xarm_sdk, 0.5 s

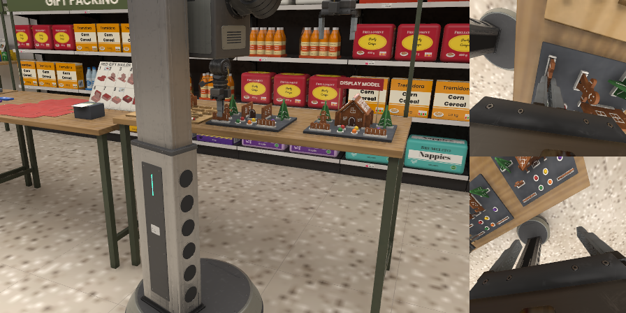R 422 -341 1245, 0 0 -100, 0 -100 0, 110. L 360 170 902, 0 0 -100, 97 26 0, 5. Base. Camera -988 -1056 1285, 73 62 -31, 65 -76 0
right.set_servo_cartesian([422.3, -341.4, 1245.4, 180.0, 0.0, 0.0])
right.set_gripper_position(850)
left.set_servo_cartesian([360.4, 169.9, 902.3, -179.9, -0.1, 105.1])
left.set_gripper_position(37)
base.move(0.0, 0.0, 0.0)

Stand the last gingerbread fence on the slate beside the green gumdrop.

right.set_servo_cartesian([422.3, -341.6, 1245.4, 180.0, 0.0, 0.0])
left.set_servo_cartesian([360.5, 169.8, 892.8, -179.9, -0.1, 105.1])
left.set_gripper_position(1)
base.move(0.1, 0.0, 0.0)
